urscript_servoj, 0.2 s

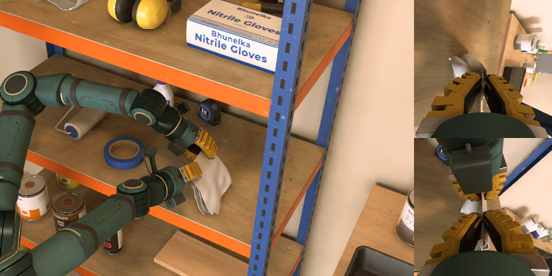R joints -40 70 41 76 31 -14 54, 369 530 1064, 20 95 -24, 69 4 73, 2. L joints 129 52 118 112 -82 49 -81, 370 613 1061, 67 31 -67, 70 3 72, 2. Torso joints 10. Camera 859 -380 2006, -35 70 -63, 88 47 4
servoj([-0.6933, 1.2166, 0.7225, 1.3217, 0.5468, -0.2451, 0.9481]) # right
rq_move(250) # right
servoj([2.2600, 0.9017, 2.0621, 1.9558, -1.4228, 0.8598, -1.4190]) # left
rq_move(250) # left
set_torso([0.010])

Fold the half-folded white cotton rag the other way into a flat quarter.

servoj([-0.6620, 1.2130, 0.7719, 1.3947, 0.4989, -0.3066, 0.9756]) # right
rq_move(248) # right
servoj([2.2647, 0.9744, 2.1195, 2.0016, -1.4747, 0.9387, -1.4009]) # left
